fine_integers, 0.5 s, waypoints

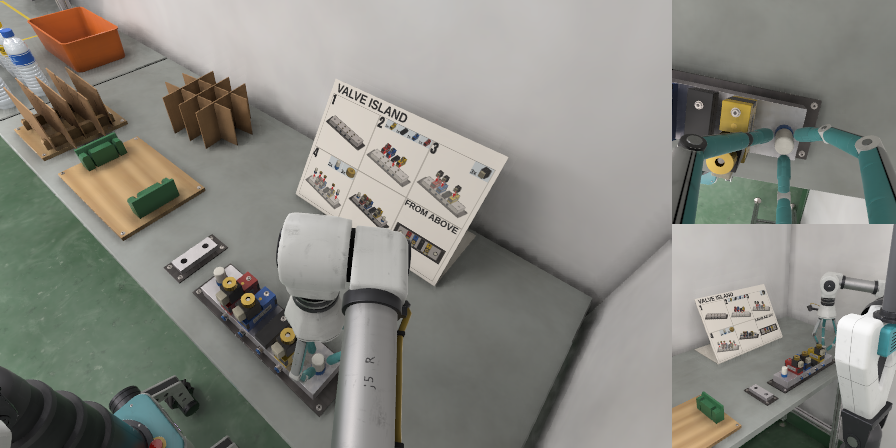R 392 -360 75, -1 -1 -100, -31 -95 2, 27, tips 0 -20 199, 17 10 199, -17 10 200. Base. Camera 215 -532 696, 51 42 -75, 65 -76 2
39243,-35954,7536,30874,-4988,-114,2727,0,-2026,19927,1726,985,19947,-1734,989,19962,0,0,0

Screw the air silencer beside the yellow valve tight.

39226,-35949,7549,30874,-5001,-112,273,0,-862,19669,302,213,19517,-137,131,19525,4,0,0
